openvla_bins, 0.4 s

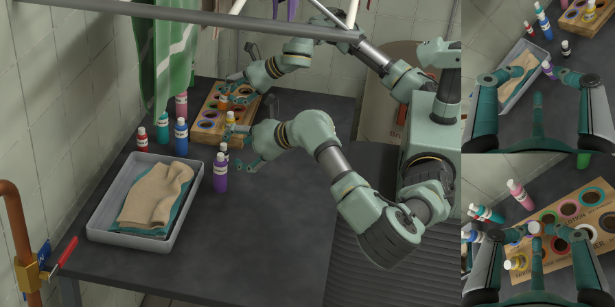R -2 -174 1856, -76 38 54, 65 34 68, 19, tips 0 -21 146, 17 10 146, -11 4 143. L 18 -16 1514, -64 15 75, 64 -43 64, 54, tips 0 35 147, 30 -17 146, -30 -18 147. Base. Camera 1027, 3 -82 -57

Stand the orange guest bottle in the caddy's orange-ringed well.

145 141 111 128 131 117 8 128 128 128 128 128 128 128 128 128 128 128 128 128 128 128 97 128 128 128 128 128 128 128 128 128 128 128 128
